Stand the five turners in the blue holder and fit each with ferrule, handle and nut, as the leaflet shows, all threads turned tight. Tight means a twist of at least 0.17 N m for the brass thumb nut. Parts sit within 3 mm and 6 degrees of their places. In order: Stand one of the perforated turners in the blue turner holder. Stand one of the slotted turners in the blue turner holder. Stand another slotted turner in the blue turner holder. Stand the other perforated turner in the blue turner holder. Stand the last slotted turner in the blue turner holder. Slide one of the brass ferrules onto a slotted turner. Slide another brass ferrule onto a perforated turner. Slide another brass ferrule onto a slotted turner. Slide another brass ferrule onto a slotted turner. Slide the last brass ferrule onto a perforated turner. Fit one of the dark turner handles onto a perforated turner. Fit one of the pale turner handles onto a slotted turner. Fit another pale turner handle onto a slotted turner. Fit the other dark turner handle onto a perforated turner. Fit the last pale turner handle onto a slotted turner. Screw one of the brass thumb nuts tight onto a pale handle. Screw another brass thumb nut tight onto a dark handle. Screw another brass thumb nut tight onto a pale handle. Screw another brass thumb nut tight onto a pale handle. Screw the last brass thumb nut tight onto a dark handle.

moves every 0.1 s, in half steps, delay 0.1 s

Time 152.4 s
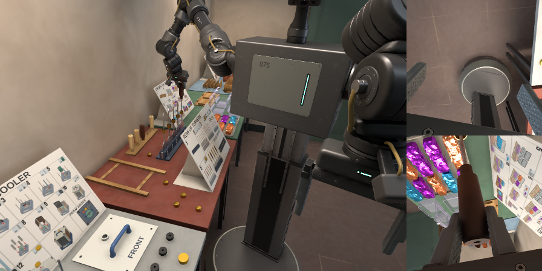C528 R478607603518579559404500529028e491496569 L553571315500600500418500558110e609491341

R500578500e468568523
R500580500
R502568499
R501552497
R501534497
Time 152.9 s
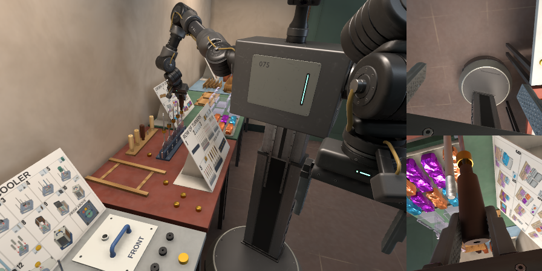C528 R478625603518579559404500529028e483511573 L553571315500600500418500558110e609491341

R502522499
hold
R500504500
hold
hold
R500500500500500500518
